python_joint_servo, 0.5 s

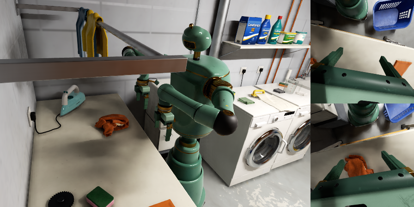R joints 106 30 -95 125 -114 102 -117, 339 -82 1080, 0 0 -100, 0 100 0, 110. L joints 95 58 -86 132 -125 113 -143, 348 220 1067, 0 0 -100, 0 100 0, 110. Torso joints 380. Base. Camera 781 966 1638, -41 -80 -44, -91 42 9
right.servo_j([1.851, 0.517, -1.666, 2.183, -1.986, 1.779, -2.043])
right.gripper.move(0.110)
left.servo_j([1.650, 1.007, -1.501, 2.308, -2.184, 1.980, -2.490])
left.gripper.move(0.110)
torso.move(0.380)
base.move(0.000, 0.000, 0.000)

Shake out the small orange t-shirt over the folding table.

right.servo_j([1.851, 0.517, -1.665, 2.185, -1.986, 1.779, -2.042])
left.servo_j([1.650, 1.008, -1.501, 2.310, -2.184, 1.980, -2.489])
base.move(0.050, 0.000, -0.002)
